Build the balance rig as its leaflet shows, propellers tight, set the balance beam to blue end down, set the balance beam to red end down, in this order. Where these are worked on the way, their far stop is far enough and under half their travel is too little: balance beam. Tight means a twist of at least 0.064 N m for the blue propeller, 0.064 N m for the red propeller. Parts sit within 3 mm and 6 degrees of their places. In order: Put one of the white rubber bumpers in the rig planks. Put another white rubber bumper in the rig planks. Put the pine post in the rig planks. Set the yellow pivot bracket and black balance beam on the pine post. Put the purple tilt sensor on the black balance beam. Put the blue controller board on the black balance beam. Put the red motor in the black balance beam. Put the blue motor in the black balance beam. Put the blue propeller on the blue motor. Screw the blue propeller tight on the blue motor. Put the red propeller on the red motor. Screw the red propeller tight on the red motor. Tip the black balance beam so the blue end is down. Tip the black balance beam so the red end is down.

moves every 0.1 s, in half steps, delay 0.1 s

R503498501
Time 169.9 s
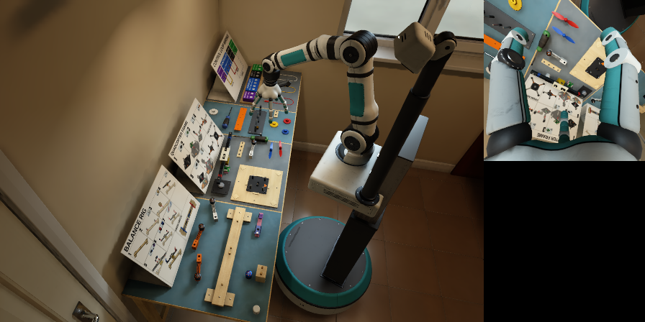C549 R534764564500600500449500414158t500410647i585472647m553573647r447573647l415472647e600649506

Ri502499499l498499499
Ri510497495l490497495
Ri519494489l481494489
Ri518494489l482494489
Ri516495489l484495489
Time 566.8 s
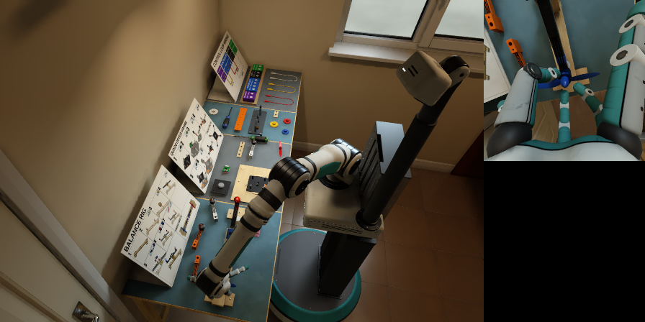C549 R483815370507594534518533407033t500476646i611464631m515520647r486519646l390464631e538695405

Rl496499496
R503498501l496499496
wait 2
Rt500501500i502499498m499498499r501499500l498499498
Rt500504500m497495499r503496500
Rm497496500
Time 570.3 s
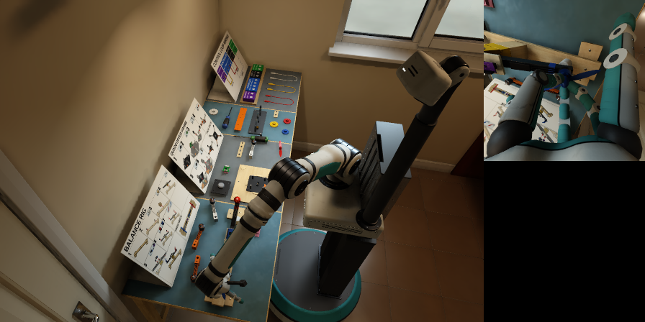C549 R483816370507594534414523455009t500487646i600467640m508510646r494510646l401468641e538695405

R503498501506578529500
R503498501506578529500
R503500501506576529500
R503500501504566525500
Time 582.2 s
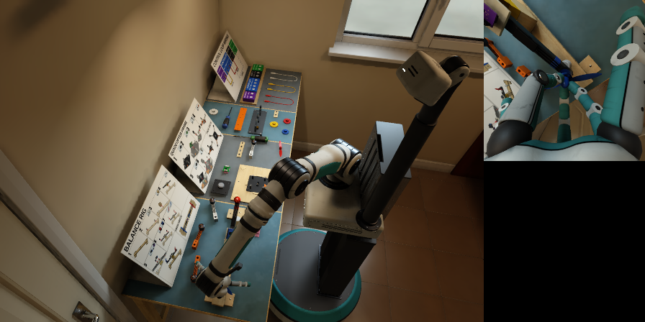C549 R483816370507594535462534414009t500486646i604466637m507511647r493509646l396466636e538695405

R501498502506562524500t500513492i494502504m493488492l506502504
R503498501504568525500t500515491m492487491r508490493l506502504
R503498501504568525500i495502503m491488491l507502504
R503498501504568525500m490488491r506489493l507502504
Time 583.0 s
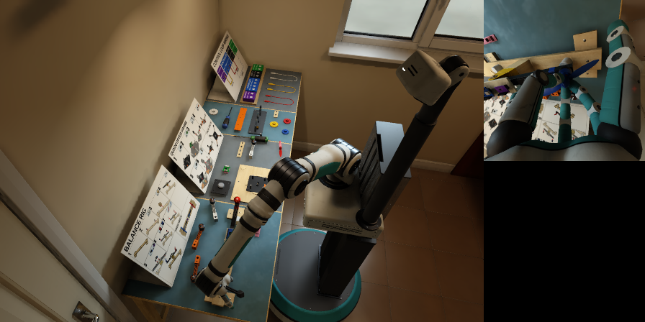C549 R483816371507593535402513487009t500487646i594470643m510509647r496510646l410470644e538696405

R501498497501526511500i499500500l501501501
R500496496498514505500
Rt501515491i498501501m485491490r501489494
Rt501515491m484491490r500490496
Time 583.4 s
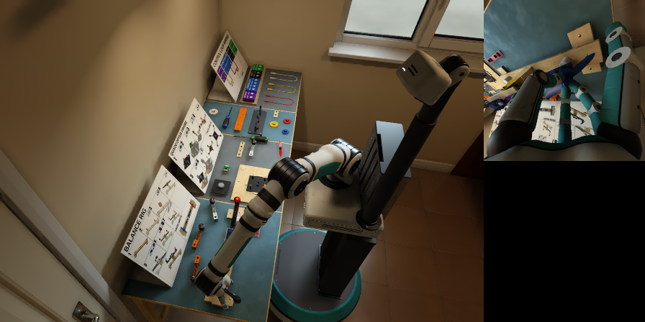C549 R483816371508593535400507503008t500487646i592470644m510509647r497508645l411471645e538696405

hold
Rt501518489i499500500m484488488r501489494
Rt501520486m483486486r503486492
R502498495t502521486m483485486
Rt502521486r502486492
Rt502521486
R502496495499506503500t502521487
R502496495500512504500t502521486r501486493
R502496495501514506500t502521486
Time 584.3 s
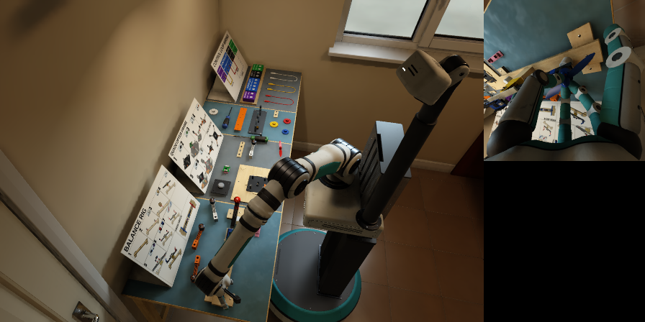C549 R483816371508593535400506504007t500487646i589471645m508510647r497508645l411471645e538696405

R502498495499514507500t502521486r500486493
R502498495499514507500t502521486
R503496496498516505500t503521486
R503496496500512504500t503521486r500485493
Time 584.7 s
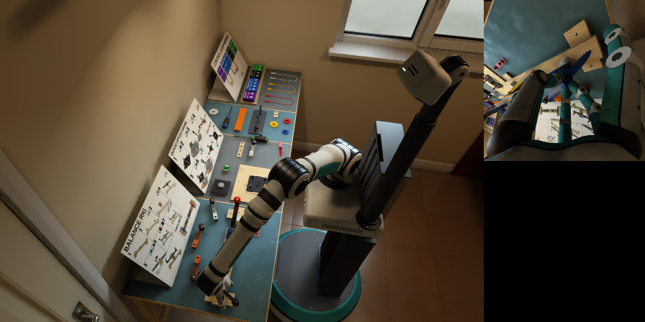C549 R483816371507593535401502515008t500487646i589471645m508509647r497509645l411471645e538696404

R501496497499508503500t503521486
R501496497499506503500t503521486r499483493
Rt503521486r499483492
Rt503521486r498483492
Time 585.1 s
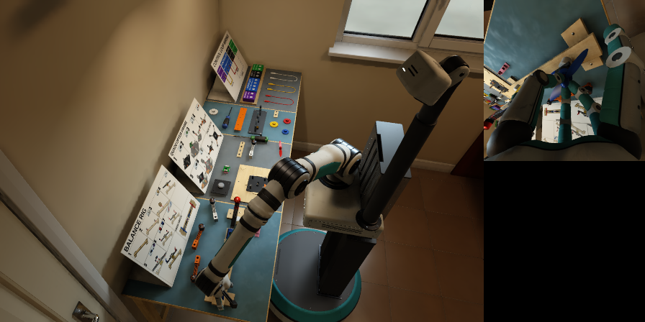C549 R483816371507593535402500521008t500487646i589471645m508509647r497509645l411471645e538695405

Rt503521486
Rt503521486
Rt503521485m483485485r497483492
Rt504521485r497482492
R503498496499506503500t504521485
R503498496500512504500t504521486r496482493
R503496496500514504500t504521486
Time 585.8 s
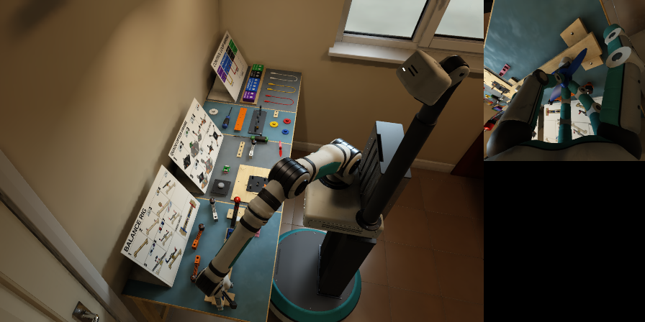C549 R483816371507593535403498524008t500486646i589471645m508509647r497509645l411471645e538695405

R503496496500514504500t504521486m482486486r495481492
R501496497498514505500t504521486
R502496499498514505500t504521486r494480492
R502496499500512504500t504521486
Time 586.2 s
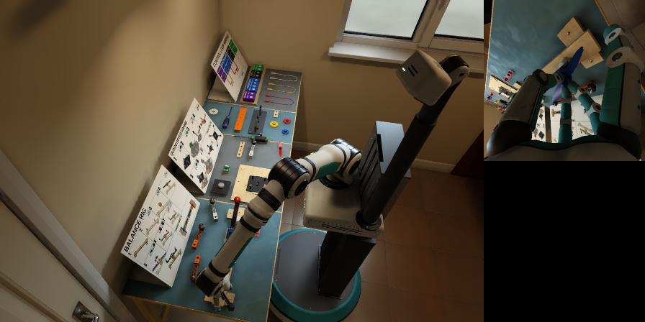C549 R483816370507594534406495533008t500486646i589471645m507509647r498510646l411471645e538695405

R504496498501508502500t504522486r493478491
Rt504522485m485486486
R504498503t505522485m487486487
Rt505522485r495477489
Rt505522485
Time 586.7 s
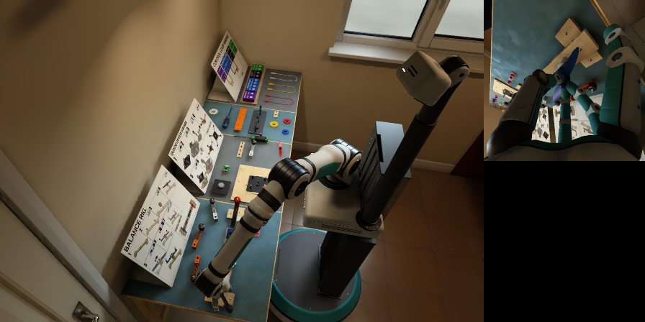C549 R482815370507594535407494537007t500486646i589471645m505509646r496510646l411471645e538695404

Rt505522485
Rt505522485m488486488
Rt503517490m491489491r499483492
Rt501506497m497496497r500495498
Rt500499500m500501500r499500500
Rr499501500
Rm499500499
Rt500499499m499500499r498501500
Rt500497499m501502499r497502500
Rt500493500i508497496m504506500r492507501l492497496
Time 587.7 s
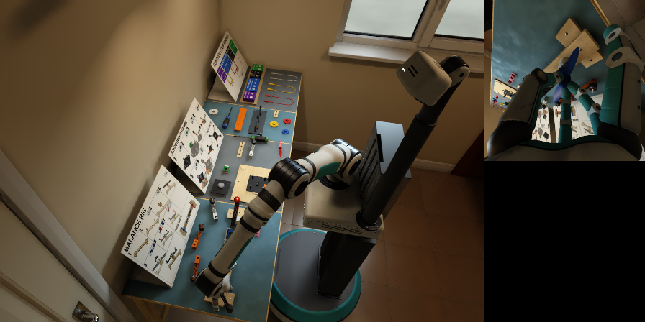C549 R483816370507594534407494537012t500484647i589471645m507511647r496512646l411471645e538695405

Rt500490501i515495491m507509500r488510501l487496492
Rt500493501i516495490r486510501l484495489
Rt500498500i514496490r488508500l485495489
Ri510497493r491505501l488496491
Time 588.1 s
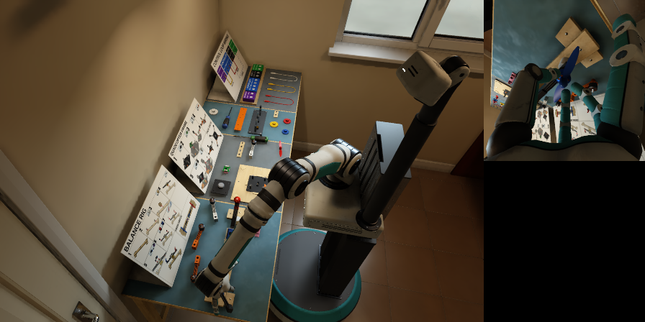C549 R483816370508594534407494537031t500475647i601467638m512518646r488520646l400468639e538696405

Ri507498494r493502501
R503496501r496500501l496499497
R503494501500496500500r497498501
R503492501499490498500r499497501
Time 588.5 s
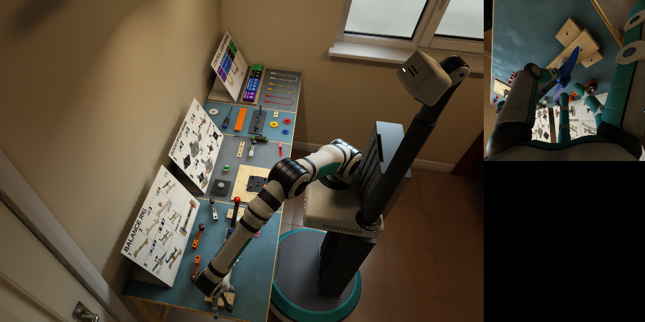C549 R483815370508594534407494537037t500476647i611464630m514520647r482525646l388464630e538696405

R502490499497486495500r500497501
R502488499499484494500r501496500
R502484499499484494500r502496500
R504476495498490496500r504497499
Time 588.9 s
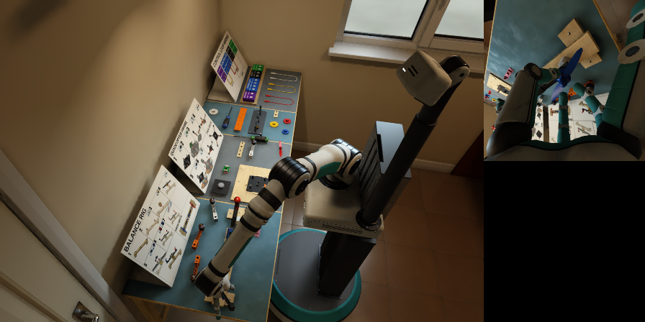C549 R483814370507594534404497528036t500476647i612464629m514520647r481522647l388464630e538695405

R505468497r504498499
R510462515500498500500
R515458535499496498500i501500500r502500500
R520462557499494498500
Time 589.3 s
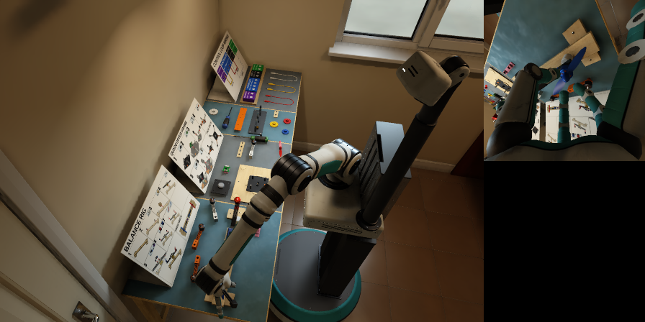C549 R483808370507594534403499523033t500476647i612464629m514520647r485520647l388464630e540690406

R523468571
R523470576502498499500
R522470574502498499500
R524470573
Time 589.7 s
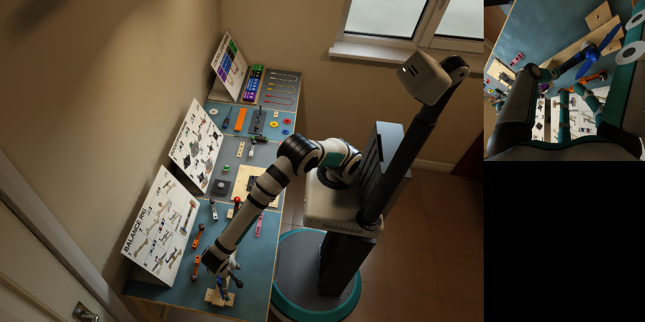C549 R488801384507594534402500520033t500476647i613464629m514520647r486520647l388464630e544678415

R522468574
R518468576500500500500
R516468575
R517470577
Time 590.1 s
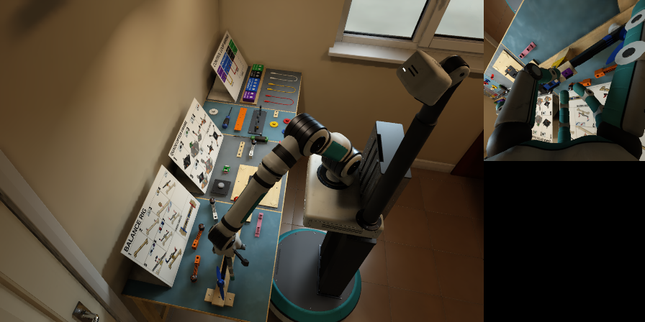C549 R492794400507594534402500519033t500476647i613464629m514520647r486520647l388464630e549667424

R518472579
R518472579
R515474578
R517486577
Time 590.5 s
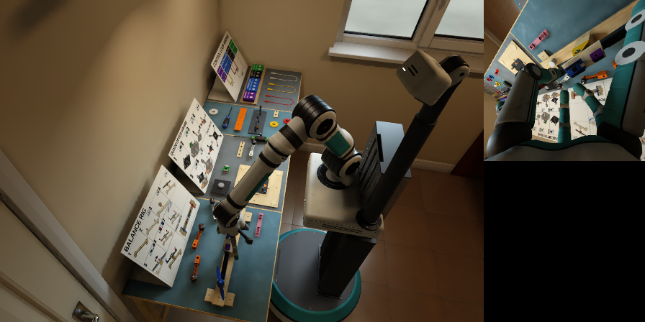C549 R495788417507594534402500519033t500476647i613464629m514520647r486520647l388464630e555659434

R519500573
R517520556
R513534538
R508534525
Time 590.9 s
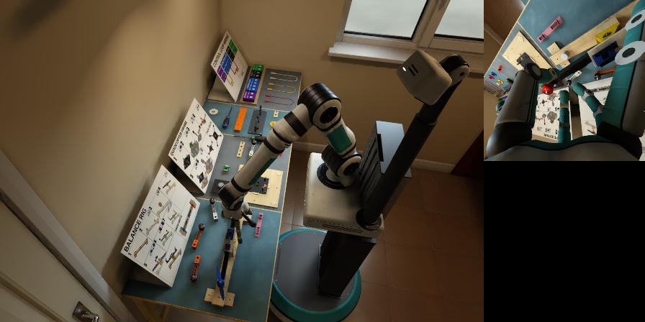C549 R499789432507594534402500519033t500476647i613464629m514520647r486520647l388464630e558656441

R504524516
R505512509500500500500
hold
R503498501
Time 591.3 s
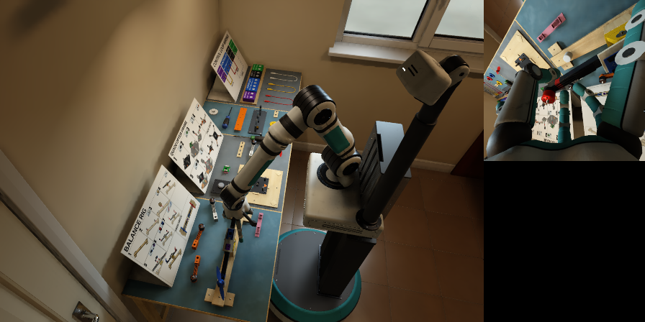C549 R500795436507594534402500519033t500476647i613464629m514520647r486520647l388464630e555657441

hold
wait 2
R502502504t500503500m498497500r502497500
R502506504t500505500m496494500r503495500
R502508504m497496500
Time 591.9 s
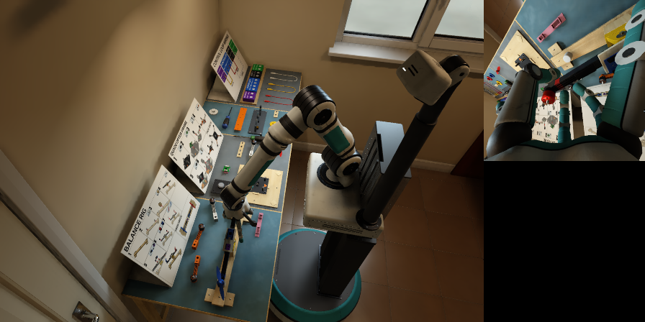C549 R500795436507594534402500519032t500476647i613464629m514520647r486519647l388464630e555658441

R503512505t500505500m497495500r503495500
R504512507t500505500m497496500r503496500
R504512507t500501499m500499499r501499499
R502512508496500502500t500506497i498500502m496495497r504495497l501500501
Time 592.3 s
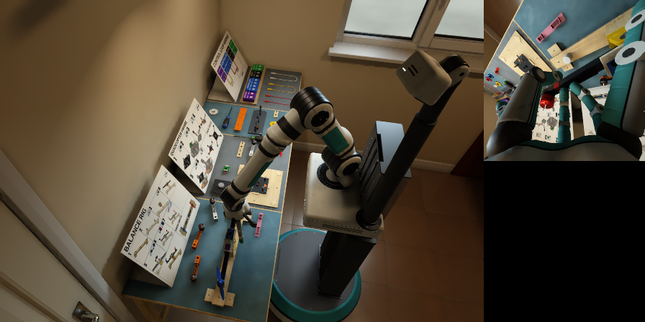C549 R500798437507594534402500519019t500483647i613464629m510514647r490514647l388464630e553659441

R503514510492500502500t500501500i500499500m499498500r501499500l500499499
R503512510490500503500t500502499i499500500m499498499r502498499
R503508510489500501500t500507496i498501502m496494496r504494496l502500501
R505508509487500502500t500514492i494502505m492490493r508489493l504501503
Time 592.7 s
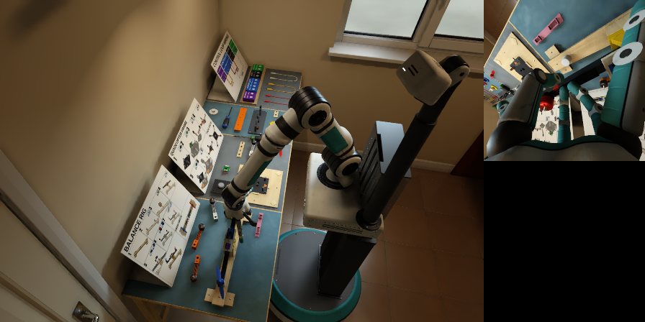C549 R500801438506595530402500519013t500486645i612463630m508511646r492512646l390464632e552659442

R505512509486500503500t500511494i493502505m494492495r506491494l505502504
R505512509484500504500t500505498i493502505r505495497l504502503
R502512508482500505500t500502499i496501503m496498498r504497498l502501502
R502512508482500505500t500492505i512496490m502506503r498506503l488496490
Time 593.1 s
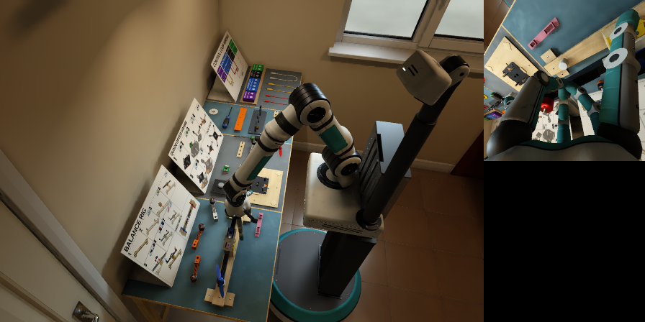C549 R500804440505598520402501519000t500494641i601467639m506505643r494505643l399467639e552658445

R503514510481500503500t500491505i512496491m502506504r498506503l489496491
R503516510479500504500i509497492r498506503l493498494
R505520509480500506500t500497502i505499496l495499496
R506520508482500505500i504499496
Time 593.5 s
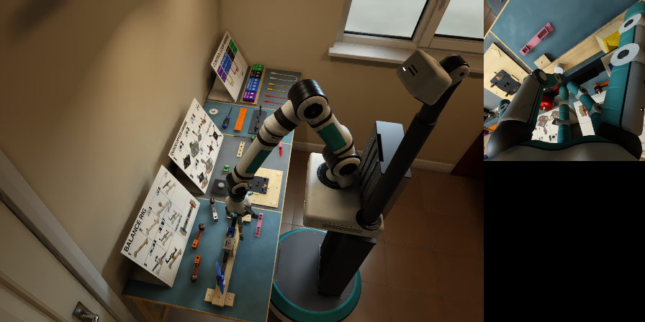C549 R500807441502600505402501519011t500486646i609464633m508511646r492511646l391464633e551658449

R504520507481500503500
R503520505479500504500
R505518504480500506500
R504516503482498505500
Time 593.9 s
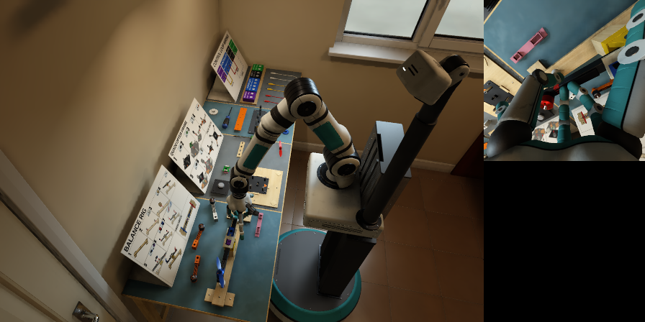C549 R500812442499600491402501519013t500485647i612464629m508511647r491512646l388464630e548660453

R504516503484498504500
R504516503484500504500
R501514502484500504500
R501512502486500503500
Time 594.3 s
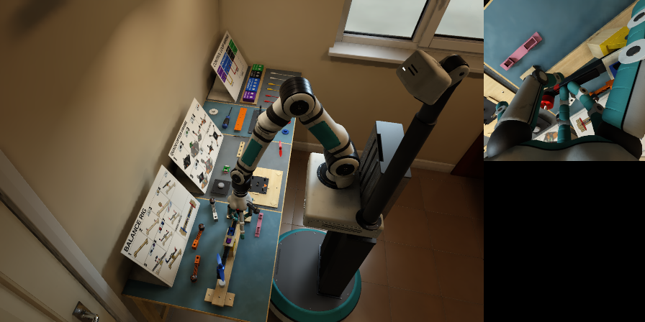C549 R500816442496597478402500519013t500485647i613463629m508511647r491512646l388464630e545662457

R501508502487500502500
R501506502490500503500
R503508501492500502500
hold
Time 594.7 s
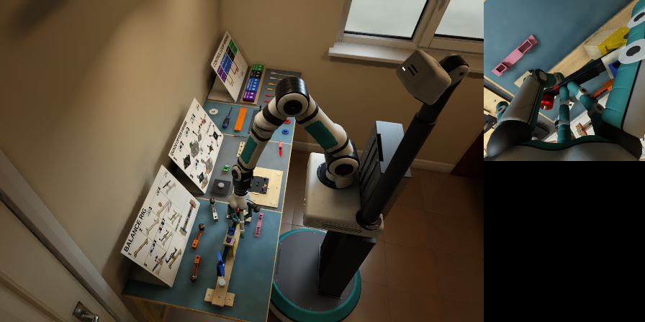C549 R500818441494595469402500519012t500485647i613463629m508511646r491512646l388464630e541664460

R504506498m501502501
hold
Rm501503501
Rm501504502
Rr499502502
Rm501505502
R504500500m501505503r498502502
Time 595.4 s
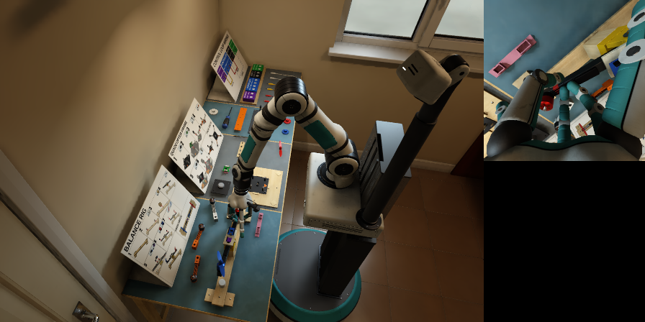C549 R500819442493594467402500519011t500485647i613463629m508510645r492511646l388464630e541665461

R505494502
R505486506m502504502
R505480509
R506478508m500499499r500499499
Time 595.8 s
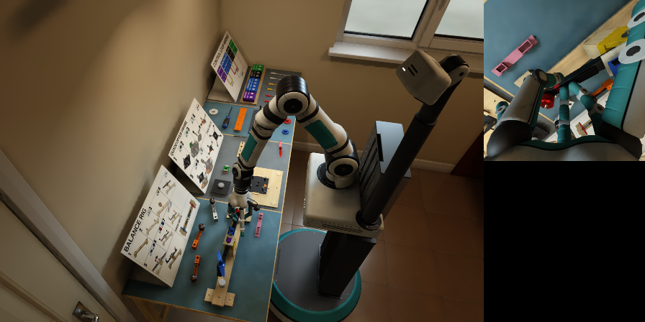C549 R500817442494594467402500519016t500485647i613463629m509514648r491513647l388464630e542664461

R505480509m499498499r501499499
R502482508m499497499
R501486506
R502490504
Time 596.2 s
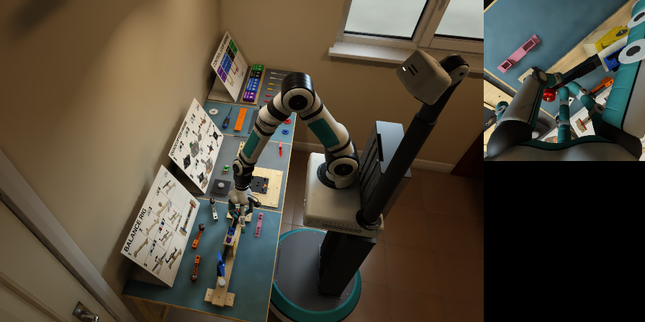C549 R501813444494594467402500519014t500485647i613463629m509513647r491512647l388464630e546661462

R504494503
R504496503498500501500
hold
hold
